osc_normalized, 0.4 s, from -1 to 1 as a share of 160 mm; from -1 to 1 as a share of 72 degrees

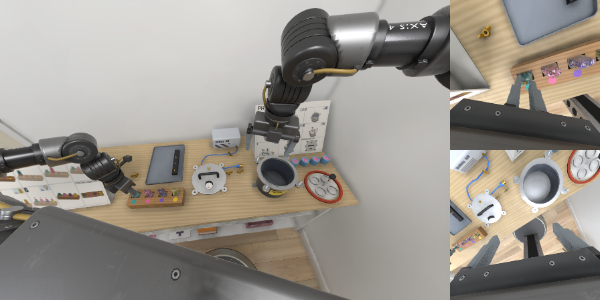R 456 -34 1134, 0 0 -100, 0 -100 0, 110. L 302 493 873, 5 2 -100, -24 -97 -3, 17. Base. Camera 125 19 1496, 62 16 -77, 25 -97 0

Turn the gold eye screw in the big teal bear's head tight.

[0.000, 0.000, 0.000, 0.000, 0.000, 0.000, -1.00, -0.003, -0.004, 0.004, -0.035, -0.008, 0.678, 0.69, 0.000, 0.000, 0.000]
